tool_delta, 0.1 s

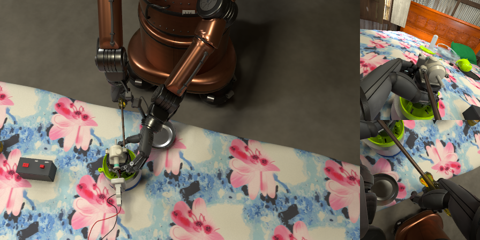R -133 1143 645, 65 76 7, -76 65 -8, 0, tips 29 46 96, 17 34 55, 5 33 55, -7 29 51. L -162 1135 453, -87 34 -35, -37 0 93, 56, tips 13 -4 105, 18 -73 105, 3 -73 106, -10 -76 102. Camera 1273, 1 89 45, 100 -1 0

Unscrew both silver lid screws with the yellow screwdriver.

R500502499498499500500t500502500i501503495m500502494r500504497 L499502501500500500485t501469495i499522497m501512497r500504500
